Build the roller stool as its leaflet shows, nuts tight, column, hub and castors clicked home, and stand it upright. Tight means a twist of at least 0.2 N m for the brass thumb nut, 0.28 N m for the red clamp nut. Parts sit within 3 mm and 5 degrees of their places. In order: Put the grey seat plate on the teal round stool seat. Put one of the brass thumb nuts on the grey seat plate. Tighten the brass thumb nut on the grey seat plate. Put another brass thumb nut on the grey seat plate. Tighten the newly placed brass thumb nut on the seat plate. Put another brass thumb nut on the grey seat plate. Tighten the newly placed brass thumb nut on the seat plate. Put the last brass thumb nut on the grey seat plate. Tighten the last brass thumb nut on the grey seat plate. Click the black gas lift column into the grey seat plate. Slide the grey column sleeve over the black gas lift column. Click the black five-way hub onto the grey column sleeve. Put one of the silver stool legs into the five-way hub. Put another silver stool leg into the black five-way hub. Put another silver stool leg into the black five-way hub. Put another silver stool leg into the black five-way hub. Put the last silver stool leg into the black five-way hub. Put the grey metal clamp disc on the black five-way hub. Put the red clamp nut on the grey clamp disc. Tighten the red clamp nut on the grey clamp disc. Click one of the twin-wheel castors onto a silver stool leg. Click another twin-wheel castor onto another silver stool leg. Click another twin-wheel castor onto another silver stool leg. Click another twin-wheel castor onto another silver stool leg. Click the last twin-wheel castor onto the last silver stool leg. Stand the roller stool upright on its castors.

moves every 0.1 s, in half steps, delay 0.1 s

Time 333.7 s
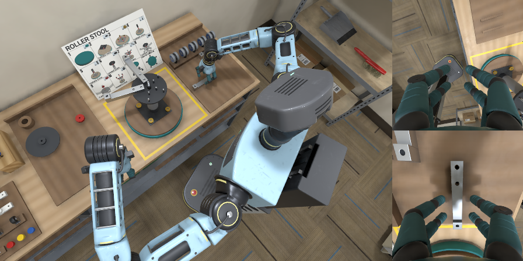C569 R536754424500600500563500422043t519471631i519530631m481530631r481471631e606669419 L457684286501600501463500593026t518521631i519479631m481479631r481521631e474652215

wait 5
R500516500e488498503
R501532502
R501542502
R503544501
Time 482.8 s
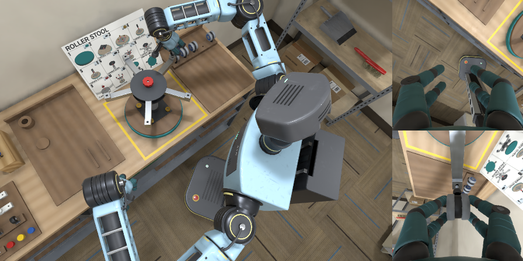C569 R493686414522590538416498554031t519477630i519525631m481524631r481476631e556635411 L460685263500600500529500596045t518530631i519469631m481469631r481531631e489655197

R502514499
R502516499t500520493i500467484
R502514499
R504512499
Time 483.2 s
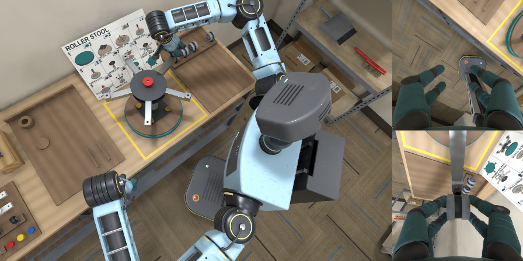C569 R493689414521590539415497553031t519477631i519524631m481524631r481476631e557636411 L460685263500600500529500596045t518530631i519469631m481469631r481531631e489655197

R504512499
R502512499
R502514499
R502518499
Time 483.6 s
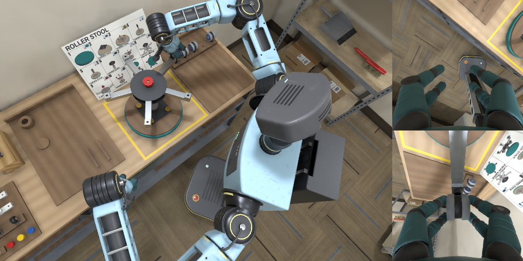C569 R493691414520590539415496553031t518477630i519524631m481524631r481476631e556637412 L460685263500600500529500596045t518530631i519469631m481469631r481531631e489655197

R502522499
R502526499t500522492i500468486
R500500500
hold
